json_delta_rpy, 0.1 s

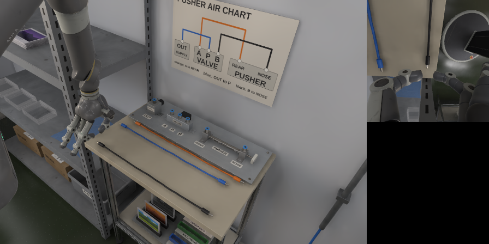R 441 217 52, -3 -1 -100, -95 -29 3, 22, tips 0 -24 158, 30 125 157, 0 22 160, -30 125 157. Camera 207 -579 752, 50 60 -63, 79 -61 5

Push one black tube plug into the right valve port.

{"arm": {"position": {"x": 1.0, "y": -3.8, "z": -5.0}}}
